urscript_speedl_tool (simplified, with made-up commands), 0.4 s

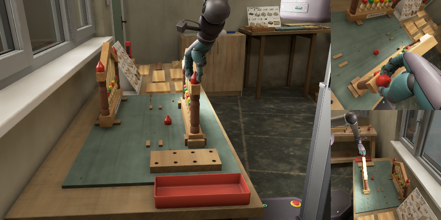R 93 248 963, 4 99 -10, -42 11 90, 22, tips 12 28 124, 24 64 125, 7 65 125, -10 41 61, -21 40 56. Base. Camera 510, -1 35 94, 100 3 0

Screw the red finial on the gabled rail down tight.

speedl(in_tool([-0.003, 0.000, -0.002, 0.00, 0.09, 0.96]), a=5)
rq_move(237)
set_thumb([0.003, 0.001, 0.000])
set_index([0.000, 0.000, 0.000])
set_middle([-0.001, -0.002, -0.003])
set_ring([0.000, 0.001, -0.007])
set_little([-0.002, 0.001, -0.006])
set_base([0.000, 0.000, 0.000])
